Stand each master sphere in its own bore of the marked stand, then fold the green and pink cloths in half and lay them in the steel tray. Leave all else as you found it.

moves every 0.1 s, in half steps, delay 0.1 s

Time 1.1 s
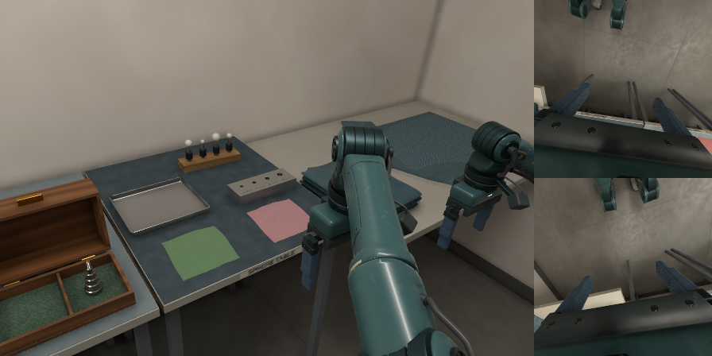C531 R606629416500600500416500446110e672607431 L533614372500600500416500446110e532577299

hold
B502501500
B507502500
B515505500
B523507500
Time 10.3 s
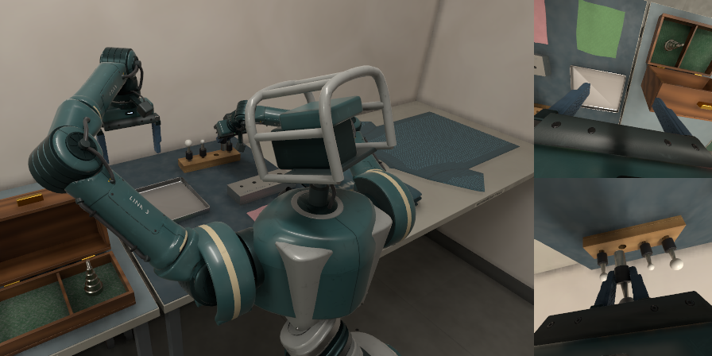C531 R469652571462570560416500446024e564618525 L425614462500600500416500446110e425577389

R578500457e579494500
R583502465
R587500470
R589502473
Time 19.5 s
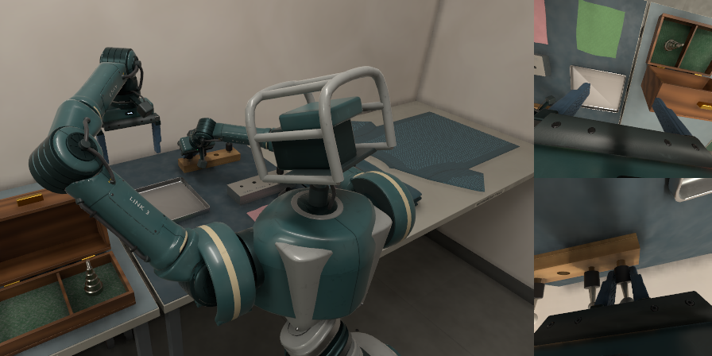C531 R438667569462571559416500446024e530627513 L425614462500600500416500446110e425577389

R500460497
R506458491
R513456481
R533460464
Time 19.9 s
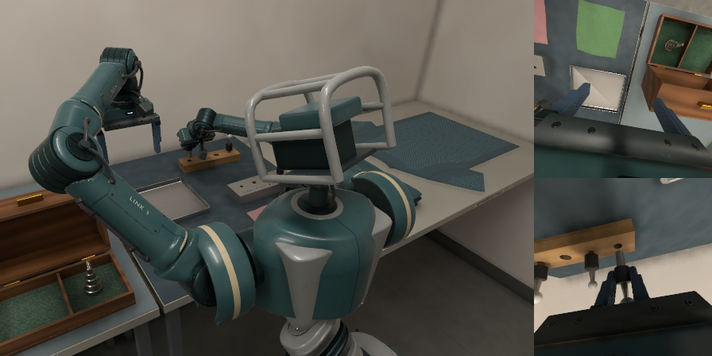C531 R438658567462571559416500446024e531623513 L425614462500600500416500446110e425577389

R551468447
R567482445
R575492449
R581498465
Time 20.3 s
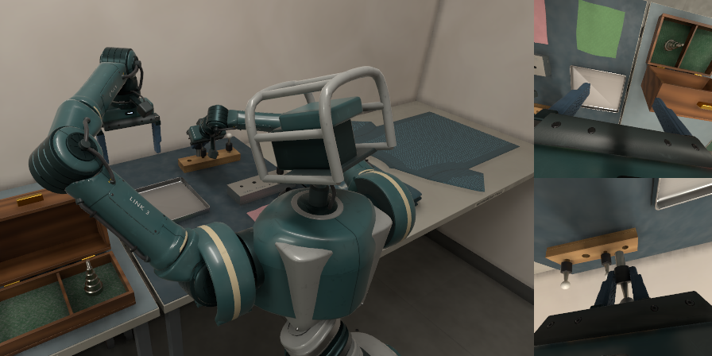C531 R450652557461570560416499446024e544617519 L425614462500600500416500446110e425577389

R586498476
R593500486
R596500493
R598500497
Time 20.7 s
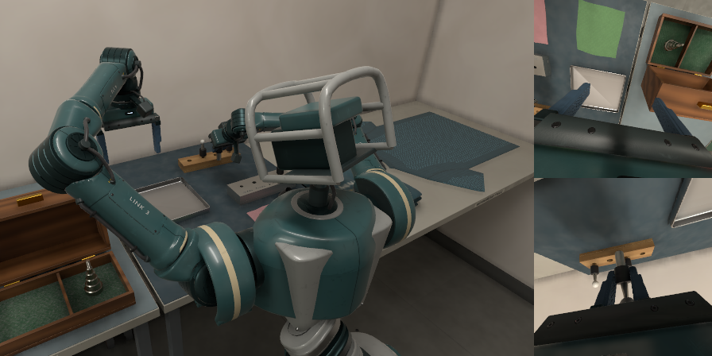C531 R468652552461570560416499446024e562615524 L425614462500600500416500446110e425577389

R599500494
R598500489
R593500483
R587504470e584502487
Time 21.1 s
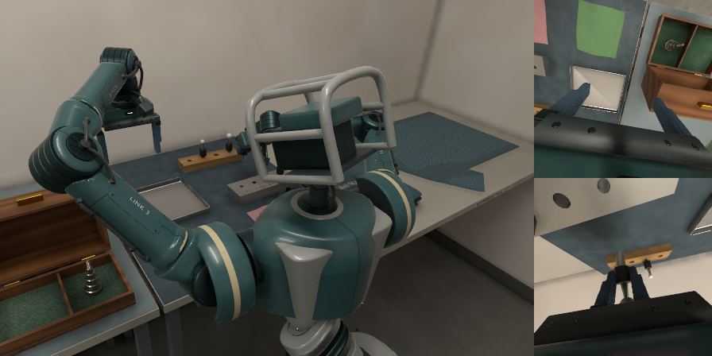C531 R486652550461571559416499446024e582616525 L425614462500600500416500446110e425577389

R580510460
R564518459
R547526466
R527532479
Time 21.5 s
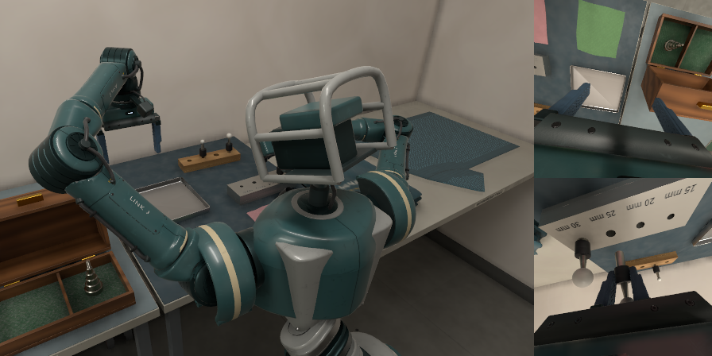C531 R504654542461571559416499446024e598617521 L426614462500600500416500446110e425577389

R512532489
R505520497
hold
hold
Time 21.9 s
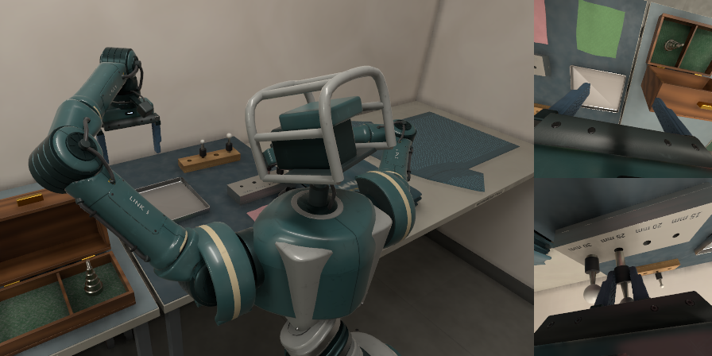C531 R506660540462571559416500446024e601620521 L425614462500600500416500446110e425577389

hold
R497502500
R497504500
R498506501
R500506500
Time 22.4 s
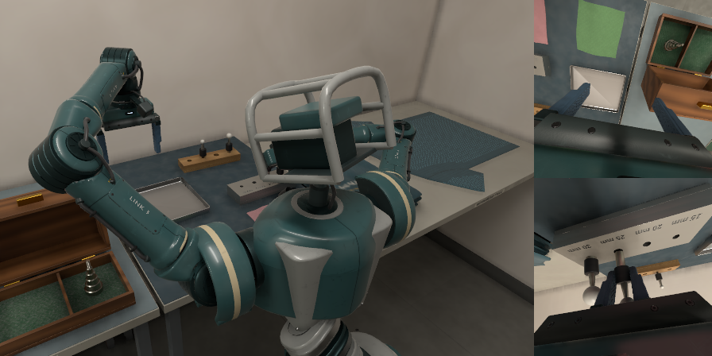C531 R506660540462571559416500446024e601620521 L425614462500600500416500446110e425577389

R500506500
R500506500
R500508500
R500508500
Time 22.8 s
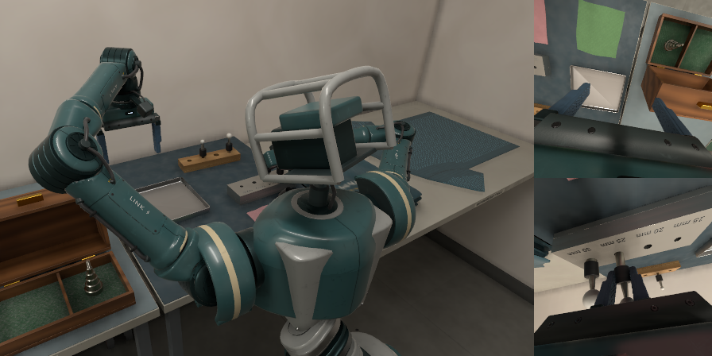C531 R506662540462571559416500446024e601621521 L425614462500600500416500446110e425577389

R502506499
hold
R500500500
hold
R500500500
R500506500
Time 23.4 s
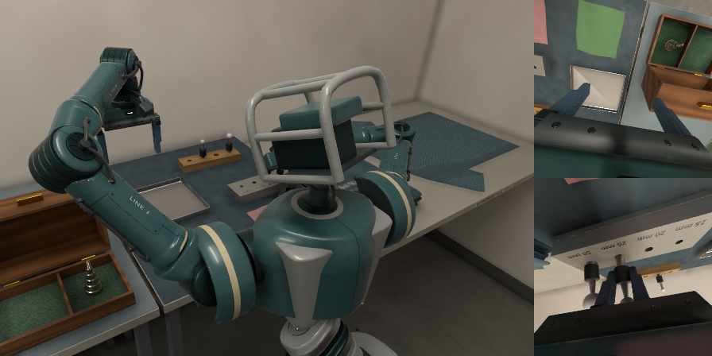C531 R506663540462571559416500446024e601621521 L425614462500600500416500446110e425577389

R502512499
R499514498
R499510498
R500508500
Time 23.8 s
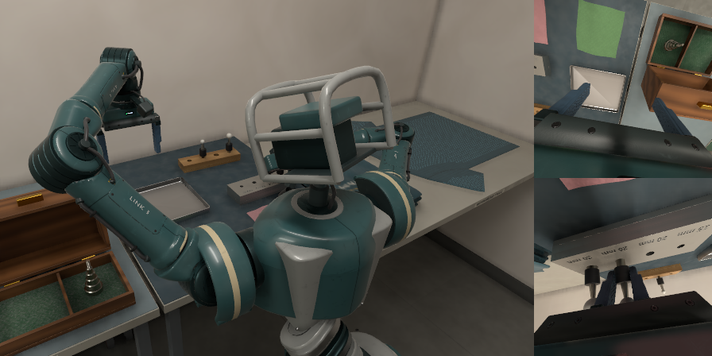C531 R506665540462571559416499446024e601622522 L425614462500600500416500446110e425577389

R502508499
R502508499
R500504500
R500504500
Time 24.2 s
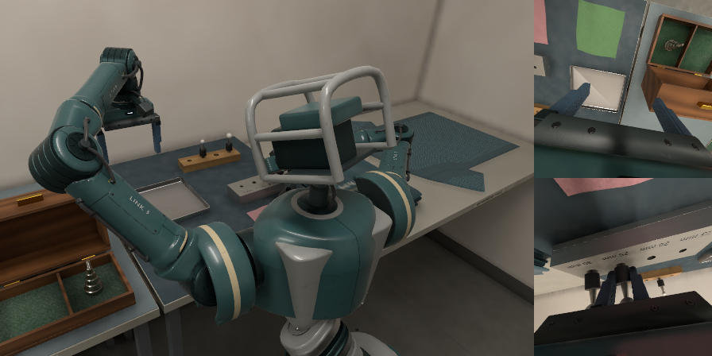C531 R506667540462571559416500446024e601623522 L425614462500600500416500446110e425577389

hold
hold
R500502500500500500507
R500500500500500500515
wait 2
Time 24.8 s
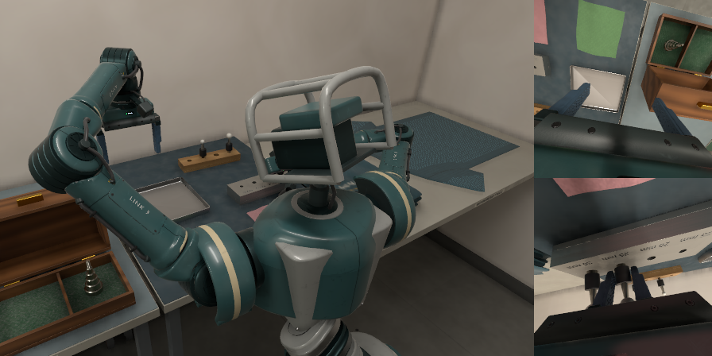C531 R506667540462571560416500446033e601623522 L425614462500600500416500446110e425577389

hold
hold
hold
R505480494
R511456485
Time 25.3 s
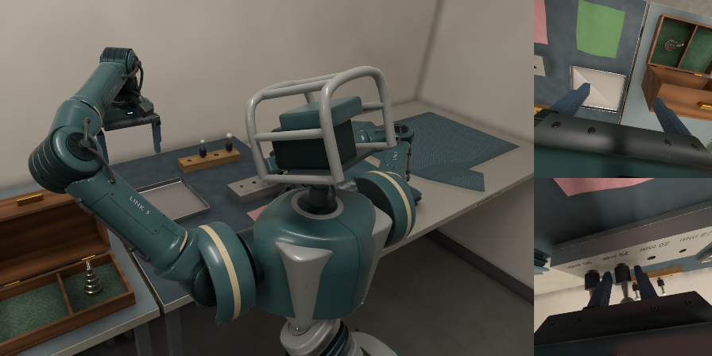C531 R506667540462571560416500446039e601623522 L425614462500600500416500446110e425577389

R510428486e510464490
R505414494
R496416505
R487432516
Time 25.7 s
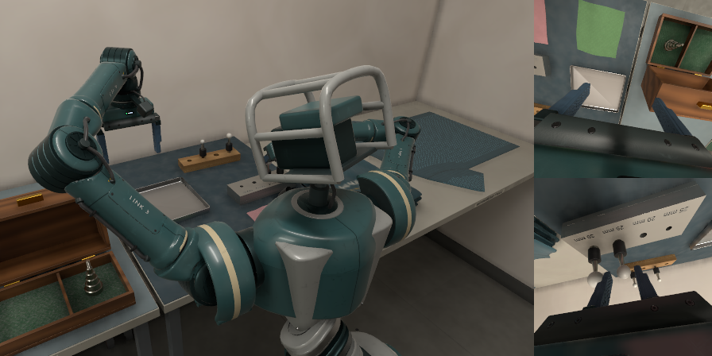C531 R508651537461570560416500446039e603617520 L425614462500600500416500446110e425577389

R465450544
R445470571
R438488581
R442498578
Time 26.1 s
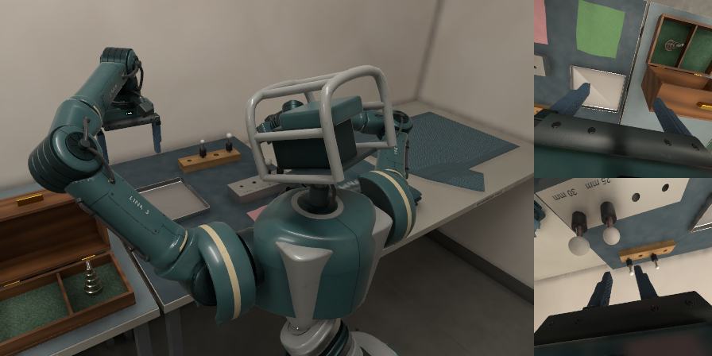C531 R500642548462571559416500446039e597613521 L425614462500600500416500446110e425577389

R444502577e445496509
R443506575
R442510573
R445518571
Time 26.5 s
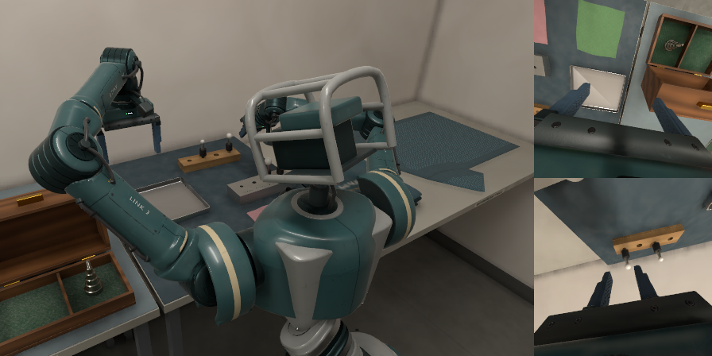C531 R489642563462571559416500446039e585612523 L425614462500600500416500446110e425577389

R450532568
R456550563
R463568558
R467578553
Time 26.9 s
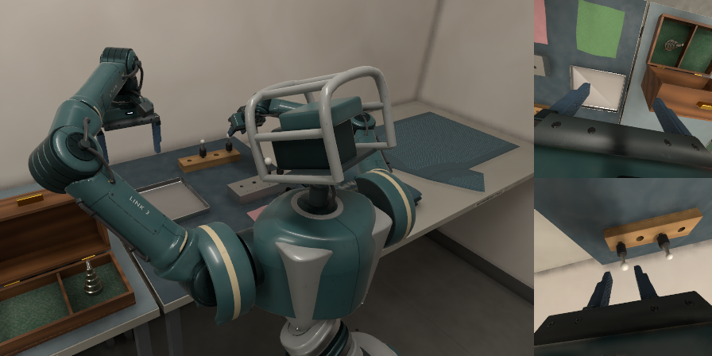C531 R478650578462571559416499446039e572616525 L425614462500600500416500446110e425577389

R471574542
R477564533
R485548523
R490536514
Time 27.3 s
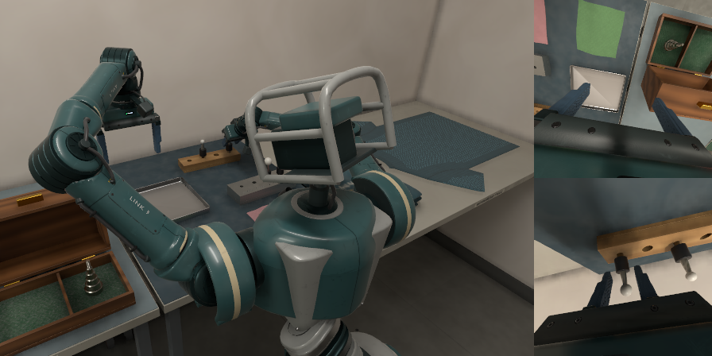C531 R472664587462571559416500446039e563624526 L425614462500600500416500446110e425577389

R495520506
hold
hold
hold
R500500500500500500461
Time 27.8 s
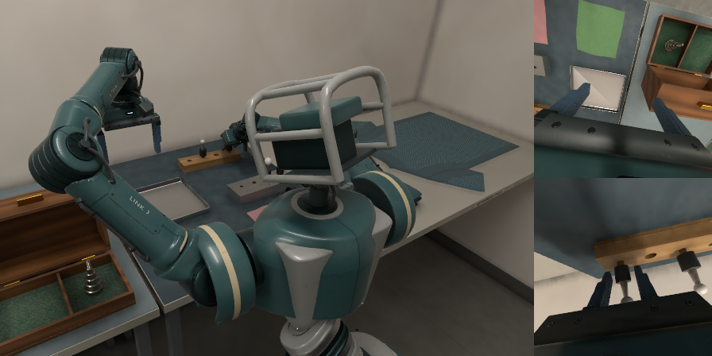C531 R471667588462571560416500446039e561626526 L425614462500600500416500446110e425577389

hold
hold
hold
hold
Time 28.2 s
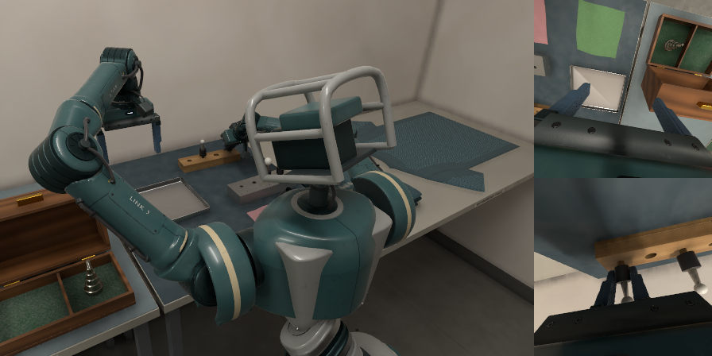C531 R471667588462571560416500446025e561626526 L425614462500600500416500446110e425577389

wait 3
R500486500
R500470500
R500460500
R502460499
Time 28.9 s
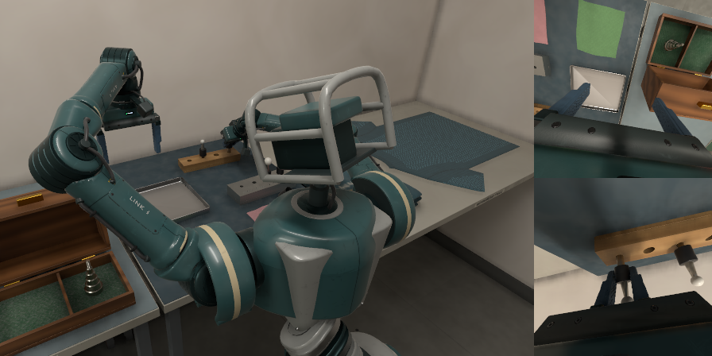C531 R471664588462571560416500446024e561625526 L425614462500600500416500446110e425577389

R505456497
R509450489
R518448470
R523450449
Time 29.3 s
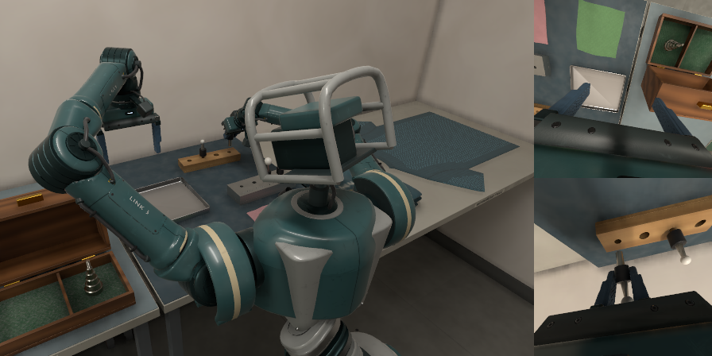C531 R473654586462571560416500446024e562621525 L425614462500600500416500446110e425577389

R527464431
R530480418
R528492411
R524498409
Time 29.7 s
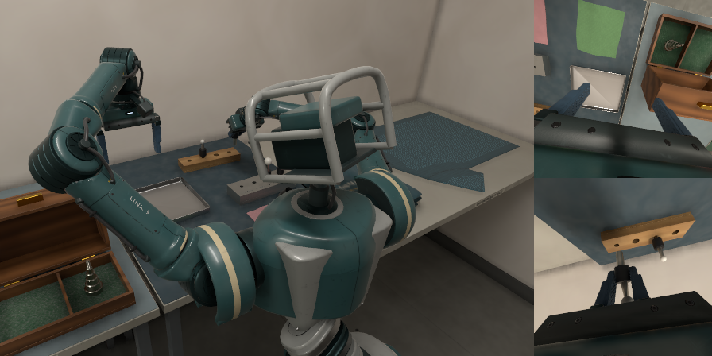C531 R478648571461570560416500446024e572616525 L425614462500600500416500446110e425577389

R525502411e529486496
R527502414e528484495
R534504420
R539508421
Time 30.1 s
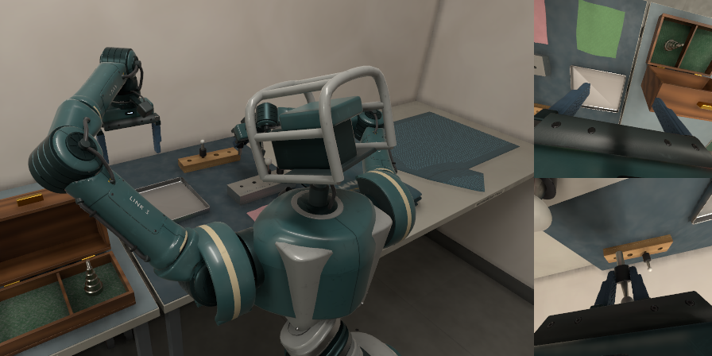C531 R484648553461570560416500446024e579613524 L425614462500600500416500446110e425577389

R546518420
R549530424
R539536441
R527540461
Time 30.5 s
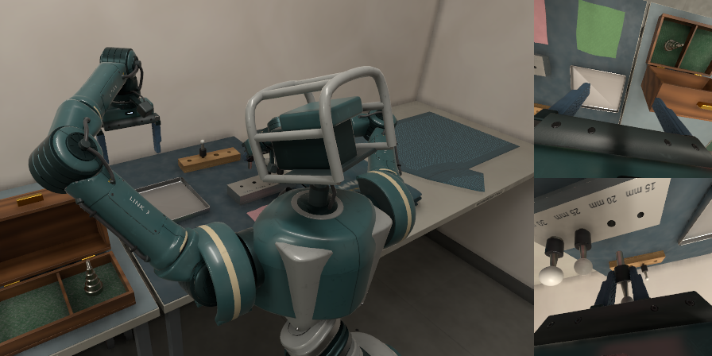C531 R493652537461570560416500446024e586613523 L426614462500600500416500446110e425577389

R513538481
R506532491
R502520496
hold
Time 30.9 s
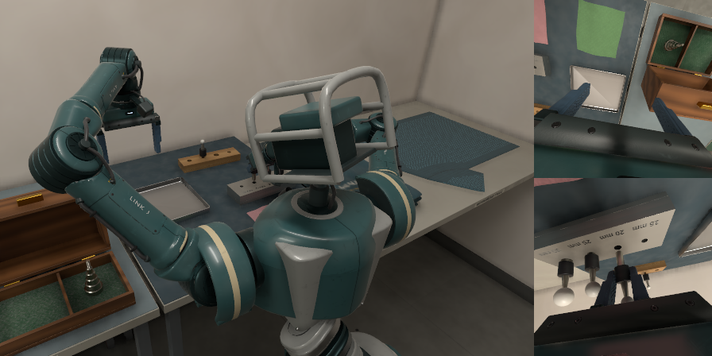C531 R496659533462571560416500446024e588616524 L425614462500600500416500446110e425577389

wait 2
R500500497
R502502496
hold
R502500499
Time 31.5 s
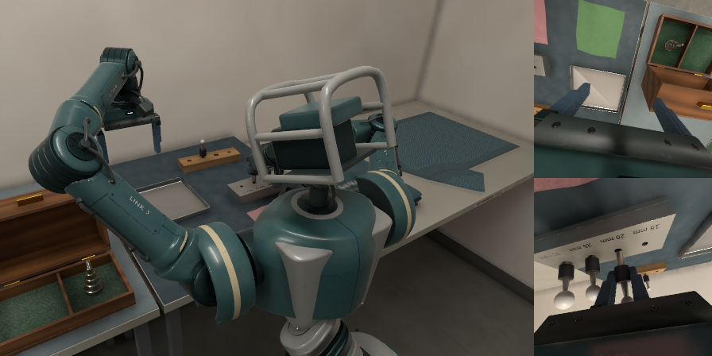C531 R496660532462571560416500446024e588617524 L425614462500600500416500446110e425577389

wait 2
R500502500
R500504500
R500508500
R500508500
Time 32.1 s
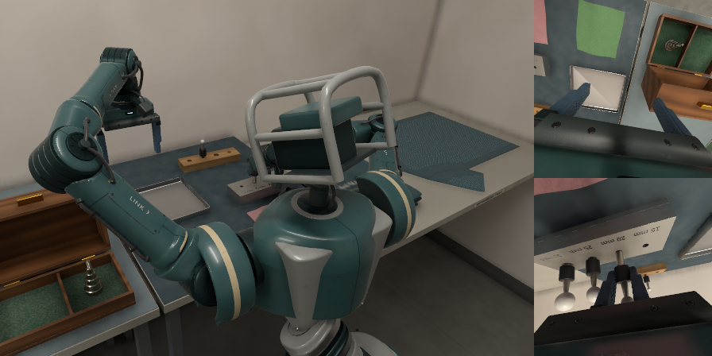C531 R496661532462571560416500446024e588617524 L425614462500600500416500446110e425577389

R500508500
R500508500
hold
R500502500
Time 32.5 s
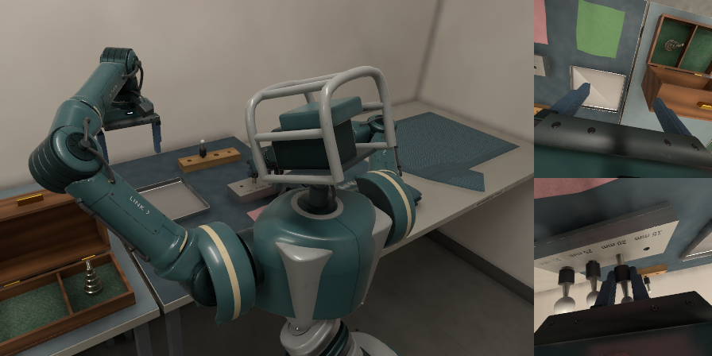C531 R496662532462571560416500446024e588618524 L425614462500600500416500446110e425577389

hold
hold
R502506499
R502512499
R502514499
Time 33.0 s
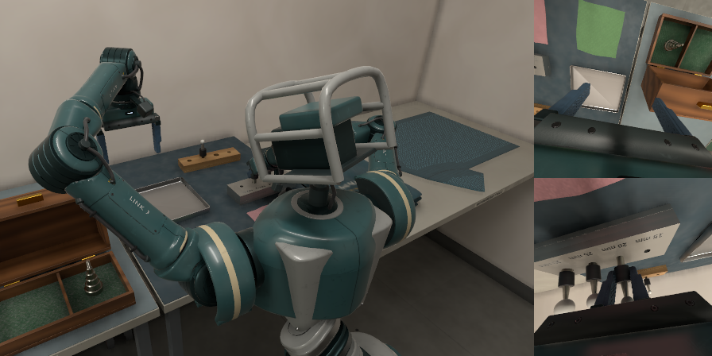C531 R496664532462571560416500446024e588619524 L425614462500600500416500446110e425577389

R502512499
R502510499
R502510499
R500508497
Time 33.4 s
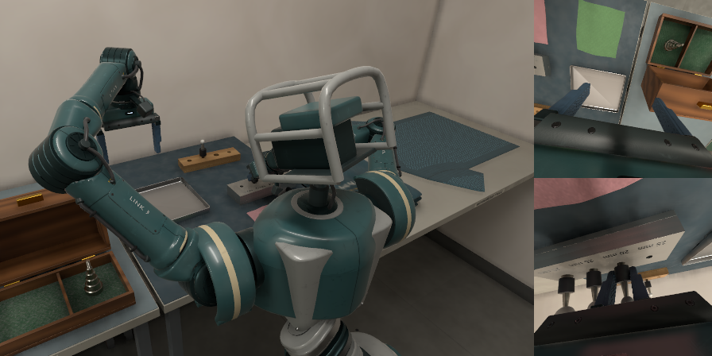C531 R496666532462570560416500446024e588620525 L425614462500600500416500446110e425577389

R500506497
hold
hold
R500504497499500498507
R502504499499500498515
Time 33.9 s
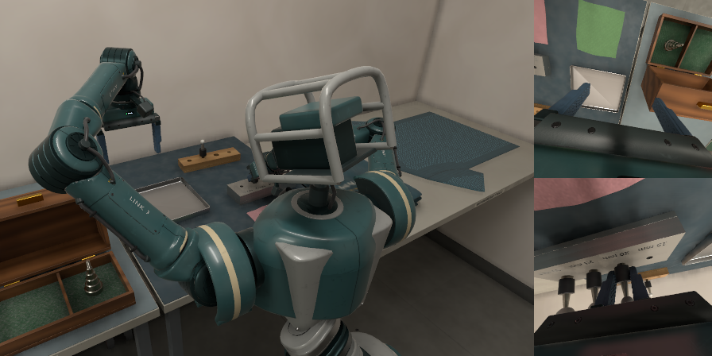C531 R496666532461570560416500446024e588620525 L425614462500600500416500446110e425577389

R502502499e502492499
hold
hold
hold
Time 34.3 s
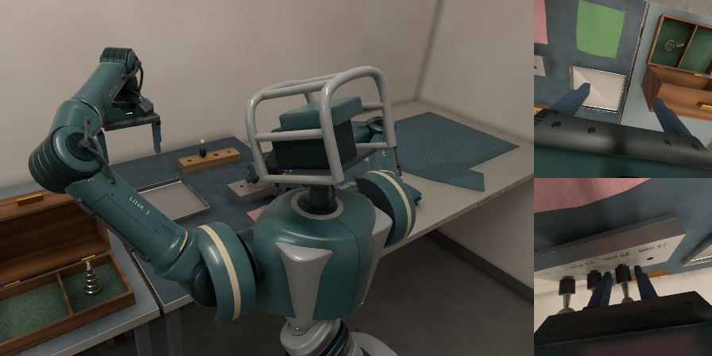C531 R496667532462571560416500446039e588619525 L425614462500600500416500446110e425577389

hold
R504480492
R510458486
R511434485
R507420490
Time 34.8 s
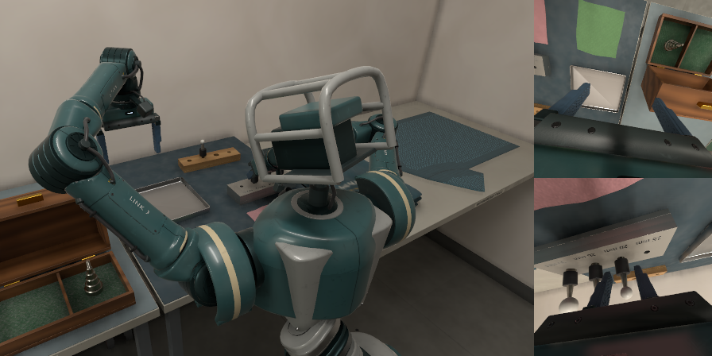C531 R498661530462570560416500446039e589617524 L425614462500600500416500446110e425577389

R499420498
R487428509
R462448529
R438468547
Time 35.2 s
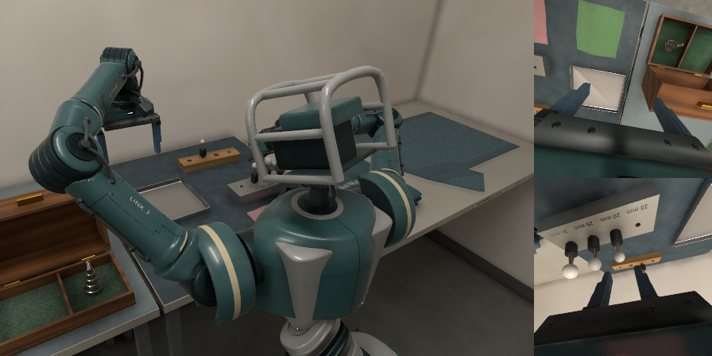C531 R496645531462571560416500446039e589611522 L426614462500600500416500446110e425577389

R425484556e441488503
R423492557
R425498556
R426504555
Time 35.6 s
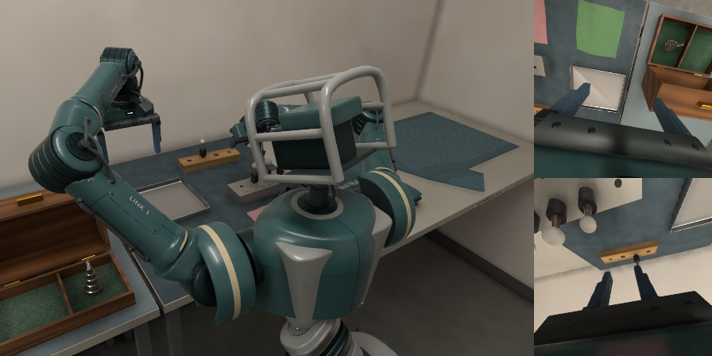C531 R481641543462571560416500446039e577608523 L425614462500600500416500446110e425577389

R426506555
R429508555
R436512555
R442518556
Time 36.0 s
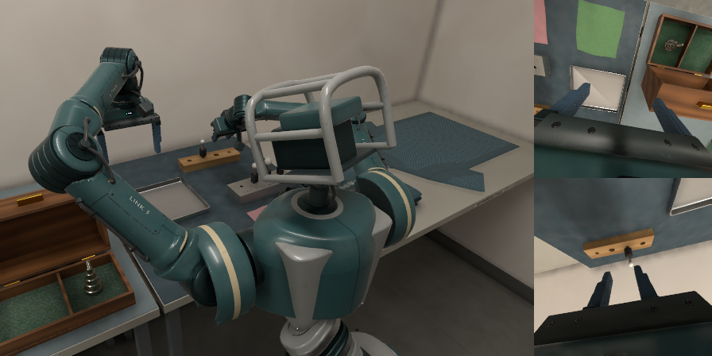C531 R466642554462571559416500446039e563610523 L425614462500600500416500446110e425577389

R447534557
R452554556
R459568553
R466572549
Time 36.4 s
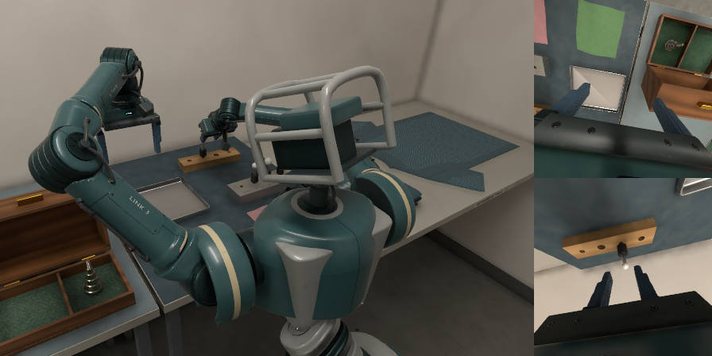C531 R455651566462571559416500446039e551615521 L425614462500600500416500446110e425577389

R473568539
R479562529
R485550520
R490536514
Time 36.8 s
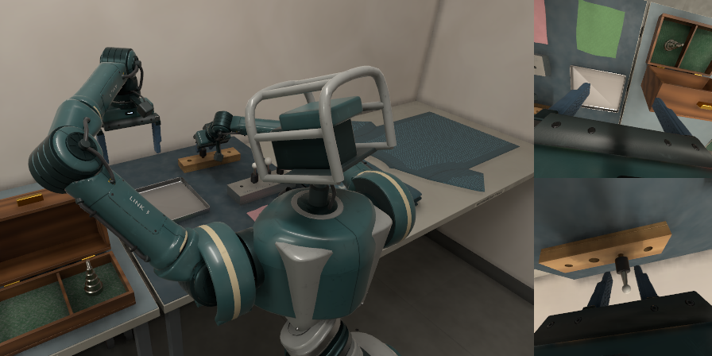C531 R450664574462571560416500446039e543624520 L425614462500600500416500446110e425577389

R496520508
hold
hold
hold
R500500500500500500461
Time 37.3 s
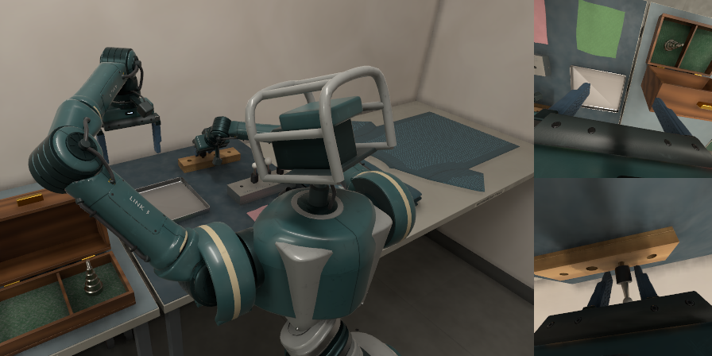C531 R449668575462571560416500446039e541626520 L425614462500600500416500446110e425577389

hold
hold
hold
hold
